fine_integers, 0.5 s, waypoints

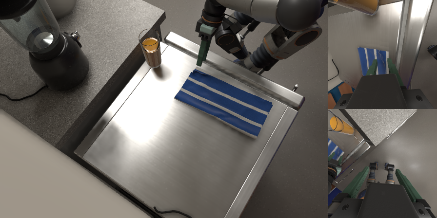R 411 16 256, 0 0 -100, 0 -100 0, 80. L 392 299 56, 28 36 -89, -55 -70 -45, 30. Camera 550 844 941, 0 -41 -91, -98 19 -9
41059,1581,25616,-31413,-4,13,8000,39174,29888,5582,-25429,8740,-2123,2959

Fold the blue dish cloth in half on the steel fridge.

41040,1577,25631,-31416,-1,2,8000,40639,31789,8419,-28971,2752,-1118,3511
